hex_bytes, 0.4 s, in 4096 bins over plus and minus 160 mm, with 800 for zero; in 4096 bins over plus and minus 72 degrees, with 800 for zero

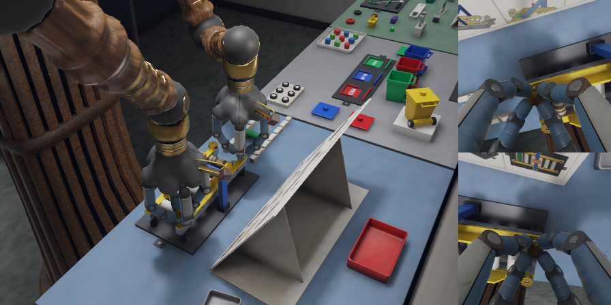R -125 729 689, 0 100 0, -92 0 -39, 19, tips 0 -20 179, 20 0 179, 1 19 178, -19 1 178. L 11 730 906, 0 100 0, -8 0 -100, 18, tips 0 19 179, 19 0 179, 0 -19 178, -19 0 178. Base. Camera 827, -2 63 77, 100 3 0

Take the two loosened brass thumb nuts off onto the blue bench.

88189F7D480A7FFB2BFA18008008008008008008008008007F87F37FF8C175D80880A804B1BFB08008008008078038078027ED80B7EF7FF80B800800800
